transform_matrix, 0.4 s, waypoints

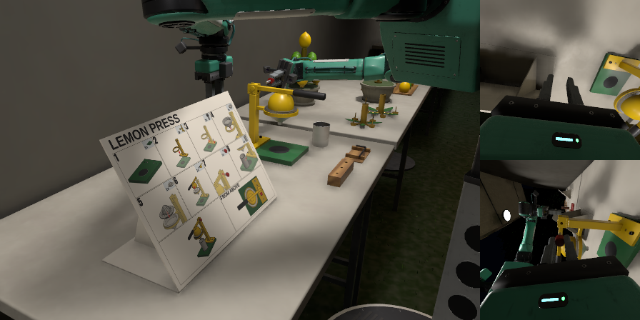R 624 -31 217, -30 95 0, 24 8 -97, 18. L 499 328 220, 0 0 -100, 30 -95 0, 28. Base. Camera -311 1004 500, 67 -63 -39, -69 -73 0
right matrix: 0.924 0.242 -0.297 0.624 0.286 0.078 0.955 -0.031 0.255 -0.967 0.003 0.217; gripper: 0.018
left matrix: 0.955 0.298 0.001 0.499 0.298 -0.955 -0.003 0.328 0.000 0.003 -1.000 0.220; gripper: 0.028
base: 0.000 0.000 0.000

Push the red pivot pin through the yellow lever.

right matrix: 0.924 0.245 -0.294 0.613 0.284 0.074 0.956 0.018 0.255 -0.967 -0.002 0.214; gripper: 0.008
left matrix: 0.955 0.298 0.002 0.498 0.298 -0.955 -0.003 0.328 0.000 0.004 -1.000 0.220
